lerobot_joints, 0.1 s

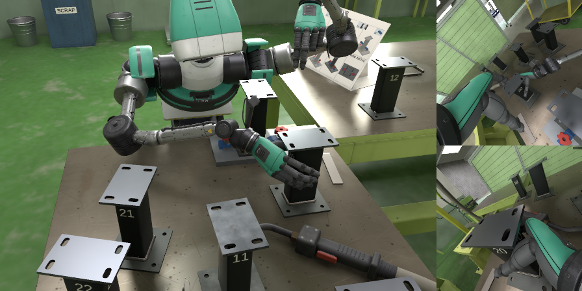R joints 105 16 -68 88 48 -37 102, 689 191 128, 0 93 -38, 100 0 -1, 96, tips 15 -12 123, 21 106 124, 4 106 125, -12 107 121, -28 104 102. L joints 165 61 -78 102 105 -94 28, 521 211 344, 10 -3 -99, -93 36 -11, 96, tips 15 12 123, 24 -106 124, 7 -106 125, -10 -40 66, -21 -39 60. Torso joints 4. Base. Camera 1451 -189 722, -82 16 -55, 19 98 0
{"right_j1.pos": 104.6, "right_j2.pos": 16.2, "right_j3.pos": -68.4, "right_j4.pos": 88.3, "right_j5.pos": 47.8, "right_j6.pos": -37.0, "right_j7.pos": 102.3, "right_grip.pos": 100, "right_thumb_x.pos": 15.1, "right_thumb_y.pos": -12.4, "right_thumb_z.pos": 122.6, "right_index_x.pos": 21.1, "right_index_y.pos": 105.8, "right_index_z.pos": 123.8, "right_middle_x.pos": 3.9, "right_middle_y.pos": 106.4, "right_middle_z.pos": 125.4, "right_ring_x.pos": -12.3, "right_ring_y.pos": 107.1, "right_ring_z.pos": 121.4, "right_little_x.pos": -28.3, "right_little_y.pos": 104.4, "right_little_z.pos": 102.2, "left_j1.pos": 164.6, "left_j2.pos": 60.7, "left_j3.pos": -77.8, "left_j4.pos": 102.4, "left_j5.pos": 104.7, "left_j6.pos": -94.1, "left_j7.pos": 28.2, "left_grip.pos": 100, "left_thumb_x.pos": 14.8, "left_thumb_y.pos": 12.1, "left_thumb_z.pos": 123.0, "left_index_x.pos": 23.7, "left_index_y.pos": -105.7, "left_index_z.pos": 124.3, "left_middle_x.pos": 6.6, "left_middle_y.pos": -106.2, "left_middle_z.pos": 124.9, "left_ring_x.pos": -9.9, "left_ring_y.pos": -40.3, "left_ring_z.pos": 65.7, "left_little_x.pos": -21.5, "left_little_y.pos": -38.8, "left_little_z.pos": 59.6, "t1.pos": 4.3, "forward.pos": 0.0, "left.pos": 0.0, "turn_left.pos": 0.0}

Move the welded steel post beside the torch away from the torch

{"right_j1.pos": 104.6, "right_j2.pos": 16.2, "right_j3.pos": -68.4, "right_j4.pos": 88.3, "right_j5.pos": 47.8, "right_j6.pos": -37.0, "right_j7.pos": 102.4, "right_grip.pos": 90, "right_thumb_x.pos": 15.1, "right_thumb_y.pos": -1.4, "right_thumb_z.pos": 124.6, "right_index_x.pos": 21.1, "right_index_y.pos": 95.8, "right_index_z.pos": 125.8, "right_middle_x.pos": 3.9, "right_middle_y.pos": 101.4, "right_middle_z.pos": 125.4, "right_ring_x.pos": -12.3, "right_ring_y.pos": 101.9, "right_ring_z.pos": 121.4, "right_little_x.pos": -28.3, "right_little_y.pos": 101.5, "right_little_z.pos": 104.1, "left_j1.pos": 164.6, "left_j2.pos": 60.7, "left_j3.pos": -77.8, "left_j4.pos": 102.4, "left_j5.pos": 104.7, "left_j6.pos": -94.2, "left_j7.pos": 28.2, "left_grip.pos": 100, "left_thumb_x.pos": 14.8, "left_thumb_y.pos": 11.4, "left_thumb_z.pos": 122.9, "left_index_x.pos": 23.7, "left_index_y.pos": -106.3, "left_index_z.pos": 123.8, "left_middle_x.pos": 6.6, "left_middle_y.pos": -106.4, "left_middle_z.pos": 124.9, "left_ring_x.pos": -9.9, "left_ring_y.pos": -40.3, "left_ring_z.pos": 65.6, "left_little_x.pos": -21.0, "left_little_y.pos": -38.8, "left_little_z.pos": 59.3, "t1.pos": 4.3, "forward.pos": 0.1, "left.pos": 0.0, "turn_left.pos": 0.0}
